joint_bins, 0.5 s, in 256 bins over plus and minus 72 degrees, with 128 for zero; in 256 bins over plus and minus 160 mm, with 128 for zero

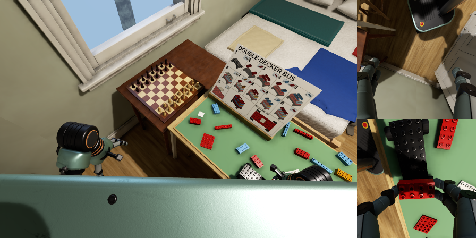R joints -50 53 116 37 -59 73, 187 -407 103, 1 0 -100, 66 -75 1, 57, tips 0 -38 145, 12 37 147, -12 36 147. L joints -26 12 141 11 -114 -11, 257 256 242, 0 0 -100, -93 36 0, 126, tips 0 75 145, 12 -74 147, -12 -74 147. Torso joints 880. Base. Camera 114 0 862, 46 1 -89, 2 -100 0

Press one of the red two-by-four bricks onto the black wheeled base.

127 127 124 128 132 116 86 128 128 128 128 128 128 128 128 128 128 128 128 128 128 128 255 128 128 128 128 128 128 128 128 128 128 128 128 128
